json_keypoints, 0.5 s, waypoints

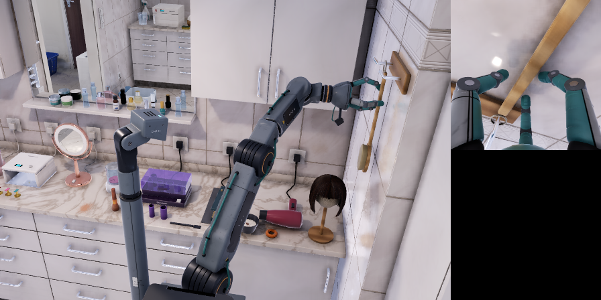R 537 -465 760, 0 -100 0, 100 0 0, 54, tips 0 -41 146, 28 16 146, -28 16 146. Camera -821 -194 1267, 86 15 -49, 18 -98 3
{"arm": {"points": [536.6, -345.0, 760.3, 499.9, -465.1, 760.0, 574.2, -464.8, 760.0], "thumb": [0.0, -40.8, 145.8], "index": [28.1, 16.1, 145.6], "middle": [-28.0, 16.1, 145.6]}}

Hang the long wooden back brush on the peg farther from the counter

{"arm": {"points": [536.6, -344.5, 760.5, 514.4, -464.6, 760.2, 559.9, -464.4, 760.2], "thumb": [0.0, -22.1, 146.6], "index": [18.1, 10.9, 146.4], "middle": [-18.0, 10.9, 146.4]}}
